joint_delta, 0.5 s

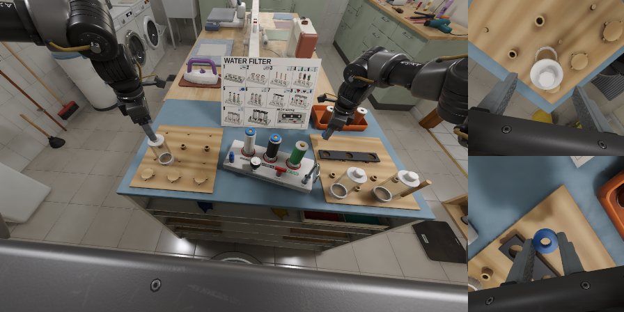R joints 99 25 -123 61 -68 21 -118, 649 -342 956, 1 0 -100, 91 -42 1, 32. L joints 121 40 -122 108 -72 19 94, 508 319 1071, 0 0 -100, -87 -50 0, 77. Torso joints 780. Camera 124 6 1467, 59 5 -80, 9 -100 0

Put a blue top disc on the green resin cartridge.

R622522524687442511590468 L501500500500500500500500
